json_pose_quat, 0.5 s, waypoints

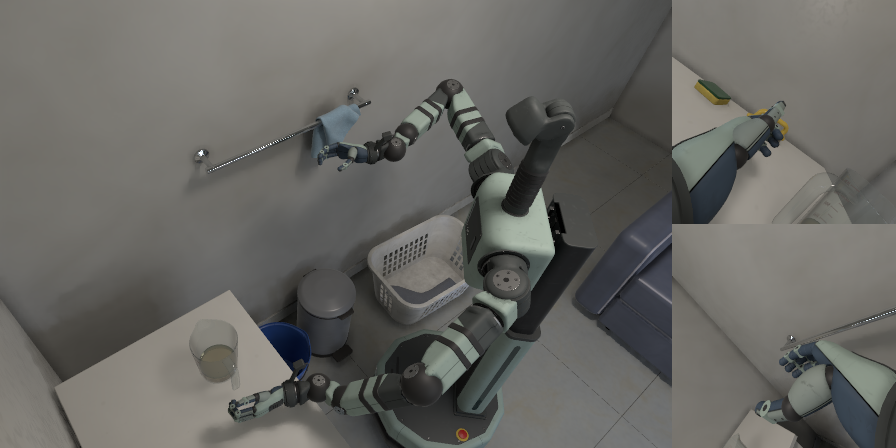R 531 -126 1236, 51 86 -1, 86 -51 0, 55, tips 13 6 104, 18 73 105, 4 74 105, -10 74 102. L 676 440 976, 96 -29 0, -29 -96 0, 0, tips 54 -80 67, 19 -68 88, 4 -71 93, -11 -66 89. Camera 472 939 2191, 2 -66 -75, -99 -11 8
{"right": {"position": [0.531, -0.126, 1.236], "rotation": [0.350, -0.618, -0.352, -0.609], "gripper": 0.055, "thumb": [0.013, 0.006, 0.104], "index": [0.018, 0.073, 0.105], "middle": [0.004, 0.074, 0.105], "ring": [-0.010, 0.074, 0.102]}, "left": {"position": [0.676, 0.440, 0.976], "rotation": [0.103, 0.700, -0.103, 0.699], "gripper": 0.000, "thumb": [0.054, -0.080, 0.067], "index": [0.019, -0.068, 0.088], "middle": [0.004, -0.071, 0.093], "ring": [-0.011, -0.066, 0.089]}}

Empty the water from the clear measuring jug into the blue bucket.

{"right": {"position": [0.532, -0.126, 1.236], "middle": [0.004, 0.074, 0.106]}, "left": {"position": [0.710, 0.399, 0.954], "rotation": [0.106, 0.697, -0.110, 0.700], "thumb": [0.054, -0.081, 0.067], "index": [0.019, -0.067, 0.088], "middle": [0.004, -0.070, 0.093]}}
